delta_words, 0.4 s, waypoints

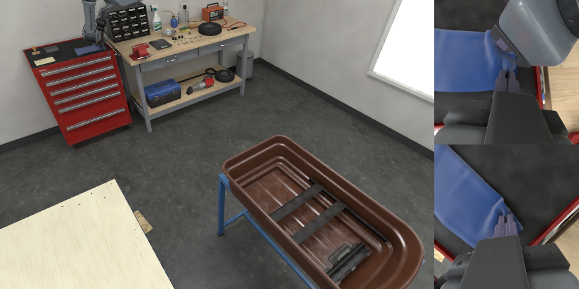R -1105 1060 2546, -41 91 2, 6 0 100, 4. L -1058 1063 2483, -29 75 59, 90 0 44, 7. Base. Camera 2049, 0 68 74, 100 0 0

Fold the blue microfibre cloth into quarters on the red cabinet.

R right 4 up 1 away 17 tipaway 0 open 34 L right 7 away 4 open 35 B500500500
